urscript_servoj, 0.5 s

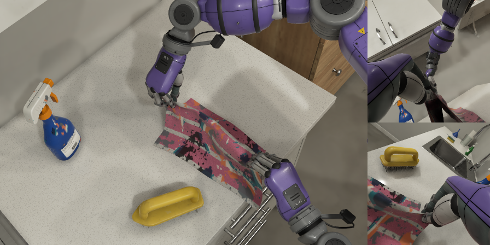R joints -24 116 37 65 147 -63 -67, 541 -446 99, -1 0 -100, 67 74 0, 0, tips 15 40 125, 22 51 126, 8 51 125, -13 47 121. L joints 90 7 -98 119 -37 -54 91, 352 -272 113, 45 -76 -47, -24 41 -88, 0, tips 15 -41 125, 21 -50 125, 3 -47 125, -12 -47 122. Torso joints 406. Camera 455 91 883, 6 -52 -85, -100 3 -9
servoj([-0.4233, 2.0229, 0.6377, 1.1351, 2.5585, -1.0942, -1.1756]) # right
rq_move(255) # right
set_thumb([0.015, 0.040, 0.125]) # right
set_index([0.022, 0.051, 0.126]) # right
set_middle([0.008, 0.051, 0.125]) # right
set_ring([-0.013, 0.047, 0.121]) # right
servoj([1.5724, 0.1140, -1.7136, 2.0849, -0.6541, -0.9494, 1.5872]) # left
rq_move(255) # left
set_thumb([0.015, -0.041, 0.125]) # left
set_index([0.021, -0.050, 0.125]) # left
set_middle([0.003, -0.047, 0.125]) # left
set_ring([-0.012, -0.047, 0.122]) # left
set_torso([0.406])

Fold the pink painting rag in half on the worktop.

servoj([-0.5862, 2.2100, 0.8982, 0.8484, 2.5283, -1.2522, -1.1069]) # right
set_thumb([0.021, 0.083, 0.099]) # right
set_index([0.018, 0.024, 0.112]) # right
set_middle([0.005, 0.039, 0.119]) # right
servoj([1.7390, 0.2263, -1.6053, 2.1092, -0.4694, -0.8425, 1.6136]) # left
set_thumb([0.021, -0.082, 0.100]) # left
set_index([0.018, -0.024, 0.111]) # left
set_middle([0.006, -0.034, 0.118]) # left
